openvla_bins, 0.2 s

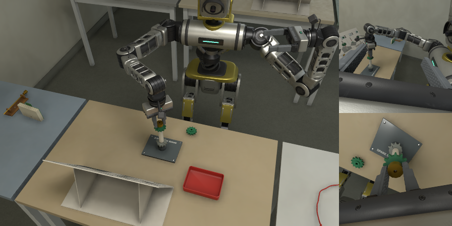R -41 41 1193, 5 69 73, -91 34 -26, 27. L 371 -269 1061, -99 2 14, 8 -67 74, 110. Base. Camera 1070, -5 -69 -72

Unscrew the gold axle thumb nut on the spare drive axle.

128 128 128 122 68 65 51 128 128 128 128 128 128 255 128 128 128
